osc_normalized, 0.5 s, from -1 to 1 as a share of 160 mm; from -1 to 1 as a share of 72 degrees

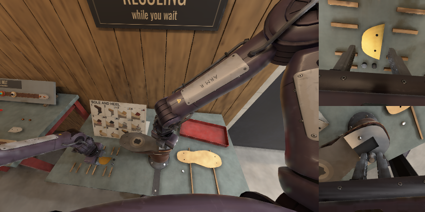R 348 -43 274, 0 -1 -100, -60 -80 0, 17. L 382 360 56, 0 0 -100, 99 -17 0, 62. Base. Camera 135 -3 800, 68 -5 -74, -7 -100 0

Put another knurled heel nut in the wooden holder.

[0.001, 0.002, 0.012, 0.002, 0.000, 0.375, 1.00, 0.000, 0.000, 0.000, 0.000, 0.000, 0.000, -0.13, 0.000, 0.000, 0.000]
